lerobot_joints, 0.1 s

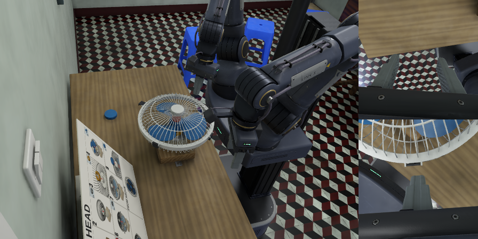R joints -40 9 9 130 -21 46 17, 266 -22 970, 15 15 -98, 72 -70 0, 0. L joints 30 -11 14 106 -17 79 -29, 301 362 1070, 0 0 -100, -24 -97 0, 55. Torso joints 479. Base. Camera 623 794 1678, -25 -67 -70, -96 27 9
{"right_j1.pos": -39.5, "right_j2.pos": 8.9, "right_j3.pos": 8.9, "right_j4.pos": 130.0, "right_j5.pos": -21.3, "right_j6.pos": 45.9, "right_j7.pos": 16.6, "right_grip.pos": 0, "left_j1.pos": 30.5, "left_j2.pos": -11.2, "left_j3.pos": 13.6, "left_j4.pos": 106.1, "left_j5.pos": -16.8, "left_j6.pos": 79.2, "left_j7.pos": -28.7, "left_grip.pos": 50, "t1.pos": 478.8, "forward.pos": 0.0, "left.pos": 0.0, "turn_left.pos": 0.0}

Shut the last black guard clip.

{"right_j1.pos": -36.5, "right_j2.pos": 4.9, "right_j3.pos": 8.1, "right_j4.pos": 128.8, "right_j5.pos": -17.2, "right_j6.pos": 49.6, "right_j7.pos": 9.3, "right_grip.pos": 1, "left_j1.pos": 30.5, "left_j2.pos": -11.2, "left_j3.pos": 13.6, "left_j4.pos": 106.1, "left_j5.pos": -16.8, "left_j6.pos": 79.2, "left_j7.pos": -28.7, "left_grip.pos": 50, "t1.pos": 478.8, "forward.pos": 0.0, "left.pos": -0.1, "turn_left.pos": 0.0}
